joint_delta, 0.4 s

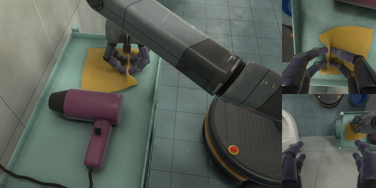R joints 109 13 -94 66 107 -98 -37, 730 -10 1101, 0 0 -100, 0 100 0, 151, tips 22 -87 176, 22 87 176, -22 87 176, -22 -87 176. L joints 49 41 -44 86 -123 100 36, 654 210 821, 5 0 -100, 99 13 5, 7, tips 22 14 173, 22 -12 172, -22 -13 173, -22 13 173. Torso joints 571. Camera 538 698 1356, 9 -58 -81, -99 -15 -1

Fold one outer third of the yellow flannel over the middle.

R500499500497500500499500 L501498499494497496497512t500505502i500494503m500494503r500507502
